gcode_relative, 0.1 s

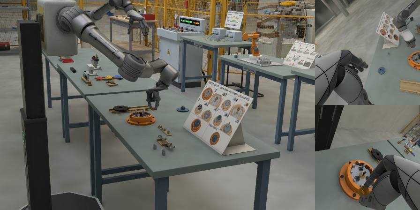R 509 -222 105, 0 1 -100, -39 92 1, 11, tips 15 30 134, 17 67 136, 7 47 72, -11 44 64. L 568 211 467, 0 0 -100, -64 77 0, 104, tips 9 10 133, 25 -112 135, 6 -113 135, -11 -113 131. Base. Camera -314 -2210 743, 38 88 -28, 92 -39 2

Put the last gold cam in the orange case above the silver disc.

T1 G91 G1 X-9.6 Y19.8 Z-1.1 A-0.4 B-0.1 C2.1 S0.0
